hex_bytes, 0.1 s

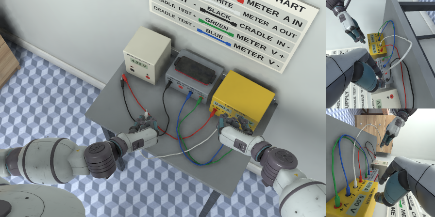R 233 1136 481, 12 50 86, -98 -5 17, 16, tips 21 33 153, 23 83 155, 8 55 93. L -57 1188 500, 3 50 86, -100 5 1, 0, tips 19 -46 153, 24 -71 155, 9 -56 79. Base. Camera 1290, 0 91 42, 100 0 0

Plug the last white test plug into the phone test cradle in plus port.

800800800800800800DD18008008008008008008008008007F279787389181285DFFF800800800800800800800800800800800800
